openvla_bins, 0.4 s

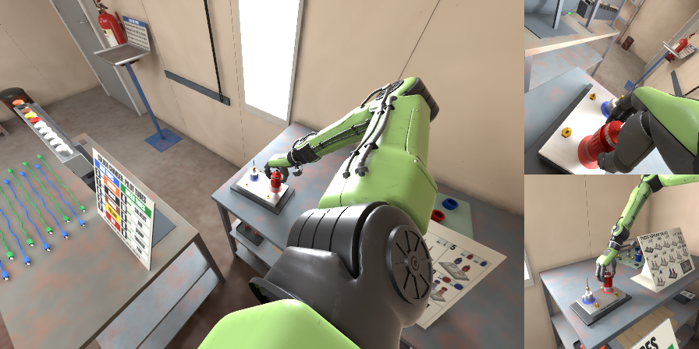R 58 14 829, 0 65 76, -85 -40 34, 40, tips 15 18 124, 24 73 125, 6 74 125, -10 40 66. Base. Head -52 50. Camera 1585, 0 -64 -77

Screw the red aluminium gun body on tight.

128 128 128 128 128 128 61 129 141 126 127 124 127 128 124 127 128 128 126 128 128 128 128 128
